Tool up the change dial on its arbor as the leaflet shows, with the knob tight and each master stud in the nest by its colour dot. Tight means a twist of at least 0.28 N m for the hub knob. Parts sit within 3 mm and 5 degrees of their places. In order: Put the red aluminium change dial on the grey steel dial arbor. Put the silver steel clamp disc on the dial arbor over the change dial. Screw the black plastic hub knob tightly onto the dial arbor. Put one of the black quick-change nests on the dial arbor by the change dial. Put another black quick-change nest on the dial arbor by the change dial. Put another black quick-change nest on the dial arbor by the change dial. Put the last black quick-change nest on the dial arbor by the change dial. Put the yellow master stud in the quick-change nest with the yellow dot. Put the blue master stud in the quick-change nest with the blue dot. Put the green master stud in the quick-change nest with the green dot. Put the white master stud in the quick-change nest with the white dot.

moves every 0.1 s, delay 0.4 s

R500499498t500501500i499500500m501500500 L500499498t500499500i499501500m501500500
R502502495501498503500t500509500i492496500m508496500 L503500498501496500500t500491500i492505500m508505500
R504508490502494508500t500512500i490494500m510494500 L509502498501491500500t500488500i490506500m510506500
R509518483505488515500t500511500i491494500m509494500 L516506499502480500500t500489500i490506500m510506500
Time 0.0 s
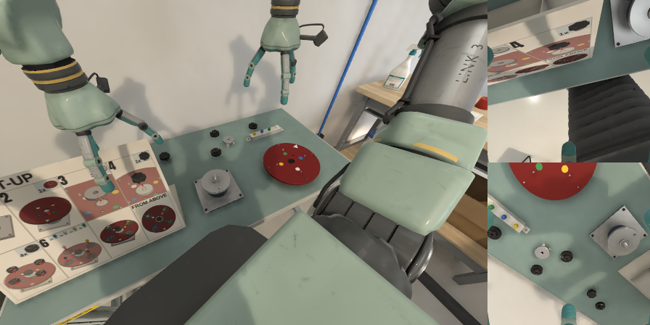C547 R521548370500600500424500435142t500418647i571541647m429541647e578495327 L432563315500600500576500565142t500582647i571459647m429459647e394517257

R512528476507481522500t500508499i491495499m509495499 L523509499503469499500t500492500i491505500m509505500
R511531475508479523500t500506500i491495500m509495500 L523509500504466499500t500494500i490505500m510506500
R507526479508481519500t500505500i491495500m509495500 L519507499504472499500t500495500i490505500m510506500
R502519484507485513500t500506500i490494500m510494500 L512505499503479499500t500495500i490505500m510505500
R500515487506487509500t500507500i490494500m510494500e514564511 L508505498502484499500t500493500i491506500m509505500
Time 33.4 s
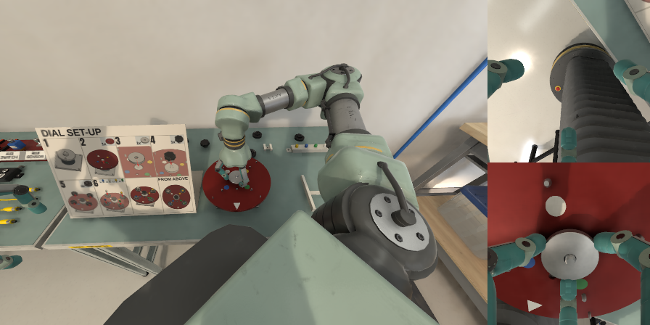C547 R493611338500600500600500502051t500467646i530518646m472516646e560544357 L395574276500600500517500599094t500555647i548473647m452473646e369525211

Rt500498500i501501500m499501500
Rt500497500i502501500m498501500
Rt500496500i503502500m497501500
Rt500495500i505502500m495503500
Rt500496500i503502500
Rt500497500i501500500
hold
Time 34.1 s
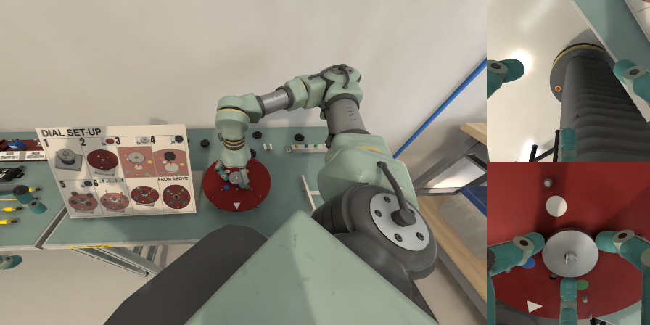C547 R493611338500600500600500502055t500465646i532519647m470517647e560544358 L395574276500600500517500599094t500555647i548473647m452473646e369525212

hold
R501499499
R502499499
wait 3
Ri500501500
R500499499
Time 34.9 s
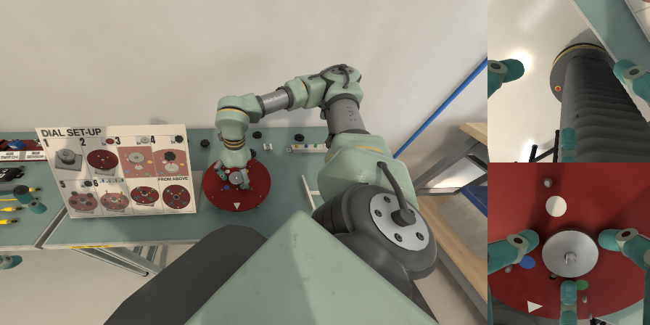C547 R493611338500600500600500502064t500460646i535520647m465520647e560544357 L395574276500600500517500599094t500555647i548473647m452473646e369525211

R500496499t500497500i503502500m497502500
R500490499i503502500
R498481502500499501500
R495474508500497501500
R487475520500490500500
R478482534500481500500
R468492548500470500500
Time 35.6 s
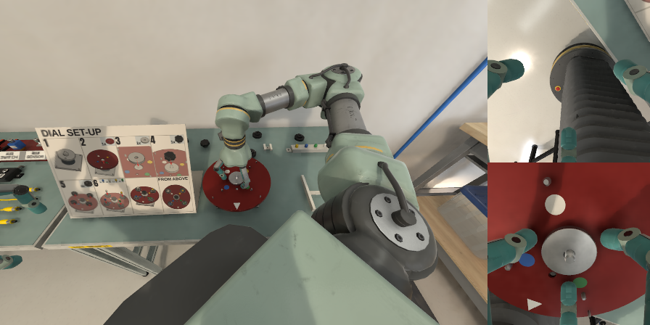C547 R493610338500600500600500502069t500457646i537522647m463521647e560544357 L395574276500600500517500599094t500555647i548473647m452473646e369525211

R461500560500462500500
R457505567500457500500
R456508571501455500500
R456508571501454501500
R456508570501455501500
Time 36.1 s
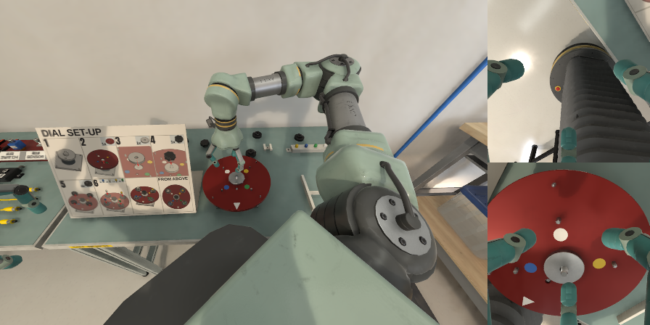C547 R486603350500600499597500525071t500457646i538522647m463522646e557539358 L395574276500600500517500599094t500555647i548473647m452473646e368525212

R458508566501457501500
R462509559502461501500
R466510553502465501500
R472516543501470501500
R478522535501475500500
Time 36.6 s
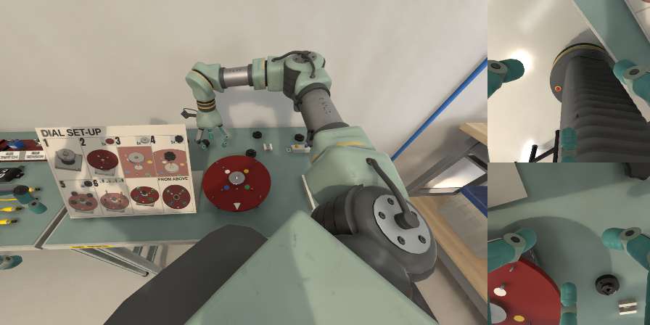C547 R468606379500600498563501578071t500457646i538522647m463522646e537538359 L395574276500600500517500599094t500555647i548473647m452473646e369525211

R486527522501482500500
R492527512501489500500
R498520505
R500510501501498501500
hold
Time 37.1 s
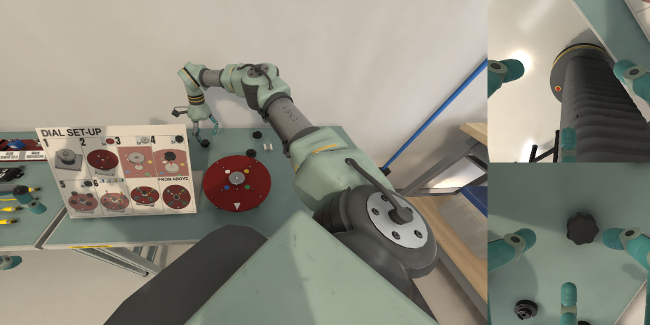C547 R455613400500600499522501597071t500457646i538522647m463522646e512543357 L395574276500600500517500599094t500555647i548473647m452473646e369525211

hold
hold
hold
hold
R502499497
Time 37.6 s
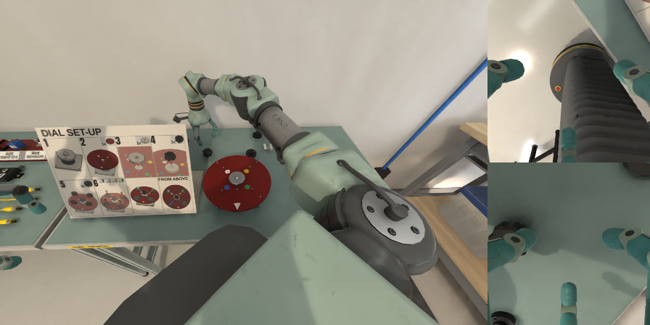C547 R453619402500600500515500599071t500457646i538522647m463522646e505550355 L395574276500600500517500599094t500555647i548473647m452473646e369525211

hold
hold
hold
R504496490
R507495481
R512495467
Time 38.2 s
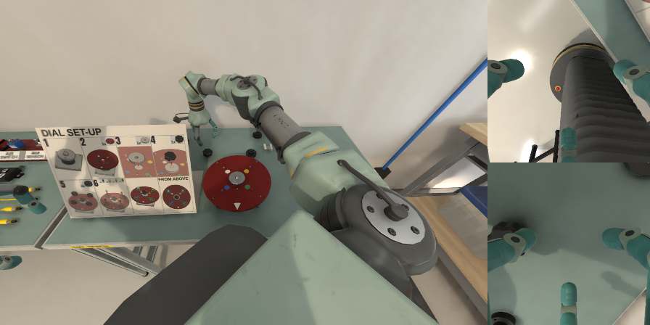C547 R454620402500600500515500599071t500457646i538522647m463522646e506550355 L395574276500600500517500599094t500555647i548473647m452473646e369525211

R516497459
R516499459
R514501467
R509501479
hold
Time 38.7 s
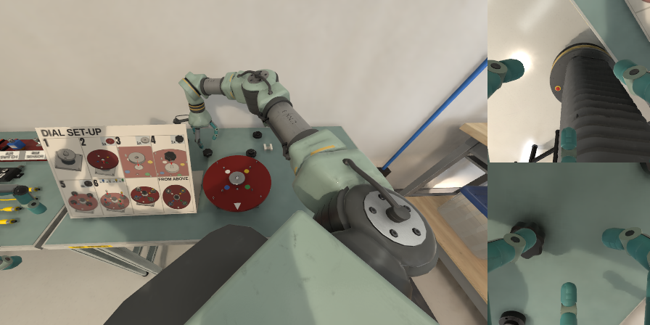C547 R456619396500600500515500599071t500457646i538522647m463522646e513547357 L395574276500600500517500599094t500555647i548473647m452473646e369525211

hold
R501499498
hold
hold
R499506499t500505500i496497500m504498500
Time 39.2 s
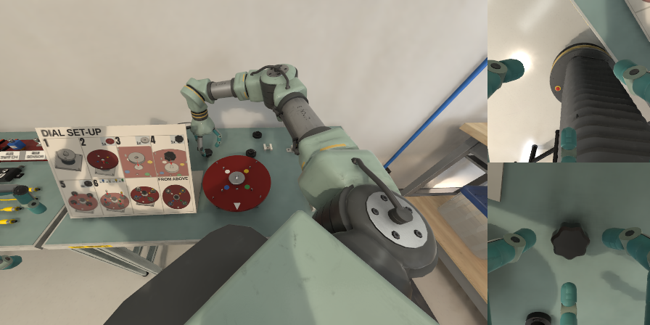C547 R459619385500600500515500599071t500457646i538522647m463522646e524545359 L395574276500600500517500599094t500555647i548473647m452473646e369525211

R498513499
R498520499t500505500i496497500m504497500
R499520499t500505500i495497500m504497500
R500514499t500505500i495498500m504497500
Rt500505500i495498500m504498500
R501501499t500505500i495497500m504498500
Rt500505500i495497500m504498500
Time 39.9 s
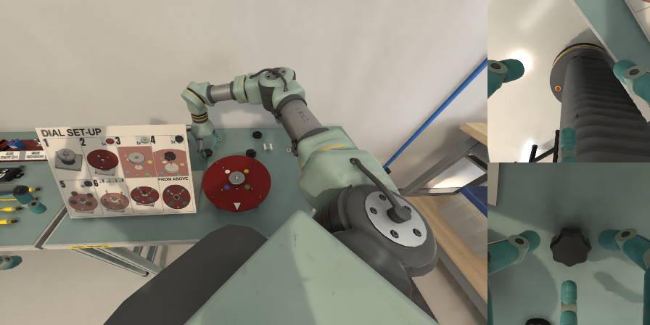C547 R459623385500600500515500599063t500462647i534520647m466520647e523547359 L395574276500600500517500599094t500555647i548473647m452473646e369525211

Rt500505500i495497500m504498500
Rt500505500i495497500m504498500
Rt500505500i495497500m504498500
Rt500502500i499500500m504498500
Ri498499499m501500500
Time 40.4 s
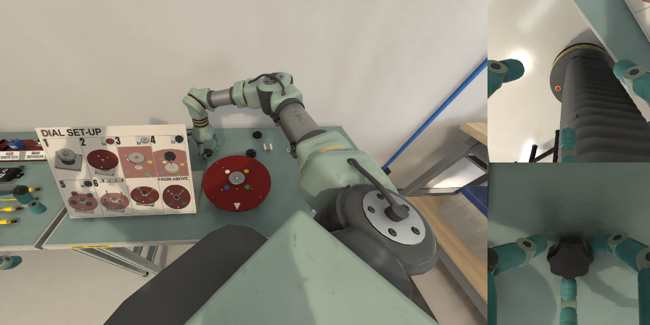C547 R459627385500600500515500599048t500469646i527516647m471516647e523549359 L395574276500600500517500599094t500555647i548473647m452473646e369525211

Rt500506497i491494496m508495497
Rt500511495i485491493m513492494
Rt500511496i485491494m514492494
hold
Rt500511496i485491494m514492494
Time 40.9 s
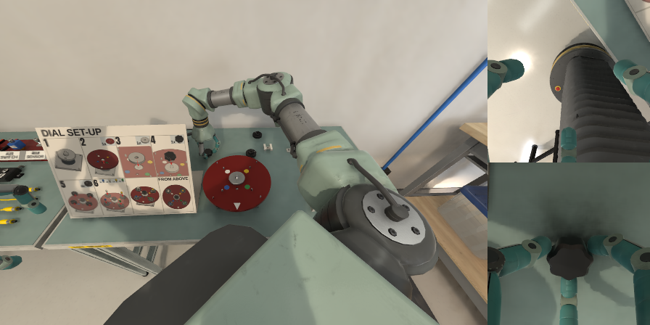C547 R459627385500600500515500599041t500473647i525515647m475515647e523549359 L395574276500600500517500599094t500555647i548473647m452473646e369525211

Rt500510496i486492494
R500497499
hold
hold
hold
R501492499
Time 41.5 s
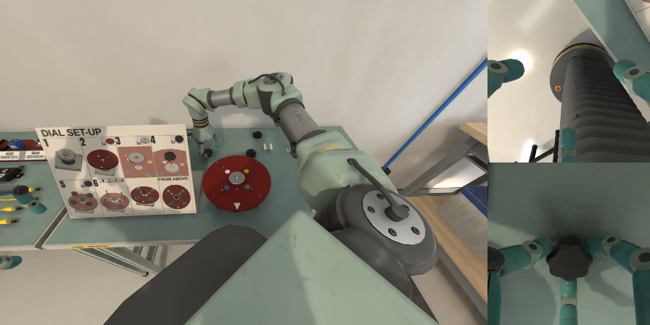C547 R459627385500600500515500599038t500474646i523513646m476514646e523549359 L395574276500600500517500599094t500555647i548473647m452473646e369525211

R501483499500499500500
R502467499500496500500
R504452498500491500500
R508439497500483500500t500512496i484491493m515491494
R513431495500476500500t500513495i482490492m517490492
R520430492500471500500t500515494i481489491m519489491
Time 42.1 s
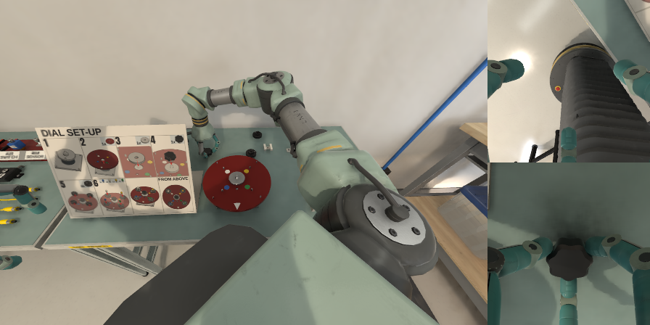C547 R459625385500600500515500599038t500474646i523513646m476514646e523548359 L395574276500600500517500599094t500555647i548473647m452473646e369525211

R527434488500470499500
R533444483500471499500
R538454478500473499500
R541468470500474500500
R541479462500474500500
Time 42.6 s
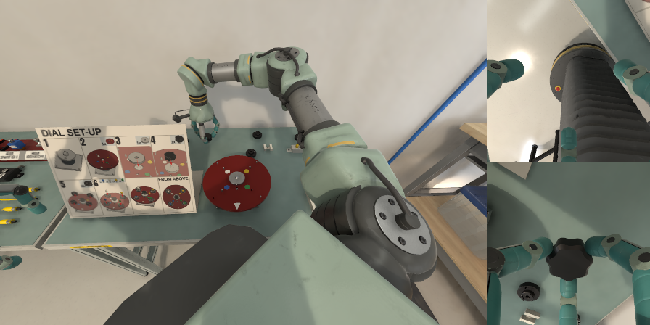C547 R462602384499600500491500600038t500474646i523513646m476514646e528534358 L395574276500600500517500599094t500555647i548473647m452473646e369525211

R539493449499472500500
R536503439499470499500
R531514429499468499500
R526519426500467499500
R521519431500470500500
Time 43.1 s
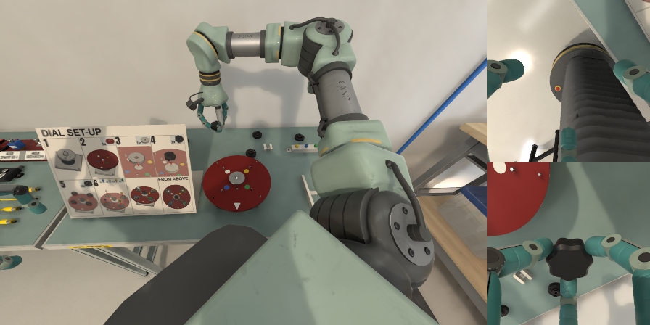C547 R477584375499600500453499588038t500474646i523513646m476514646e546523355 L395574276500600500517500599094t500555647i548473647m452473646e369525211

R518516443499474500500
R514517461499481500500
R511520478499486500500
R507525490499492500500
R504526496499495500500
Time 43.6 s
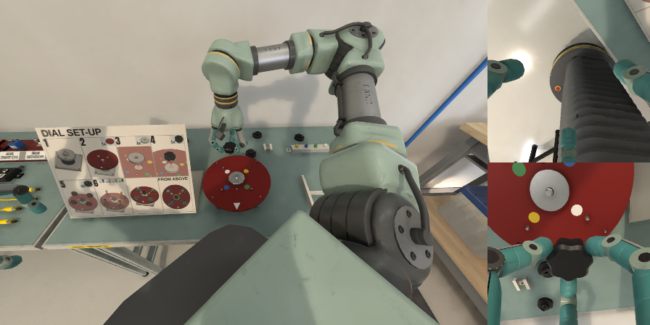C547 R489589348500600501419500559038t500474646i523513646m476514646e559525354 L395574276500600500517500599094t500555647i548473647m452473646e368525211

R502519499
hold
hold
hold
hold
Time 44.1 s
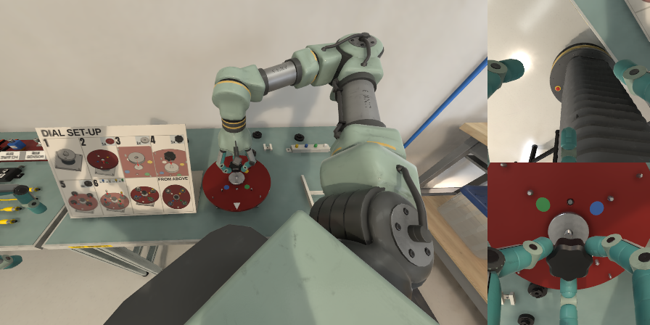C547 R493598338500600500409500541038t500474646i523513646m476514646e561529355 L395574276500600500517500599094t500555647i548473647m452473646e368525212

R500502498
R500506498
R501509498
R501508499
R501505499
hold
